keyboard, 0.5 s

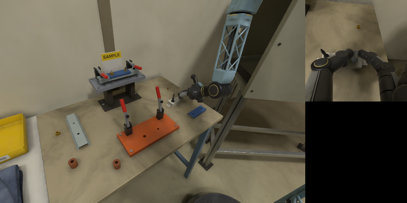R 223 514 764, -42 57 71, 84 -5 54, 8, tips 0 -17 176, 30 125 157, 0 14 179, -30 125 157. Base. Camera 583, 3 62 79, 100 -5 0

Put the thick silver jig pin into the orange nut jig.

> x8 thumb 0 10 -6 index 0 -9 7 middle 0 -16 -9 ring 0 -9 7
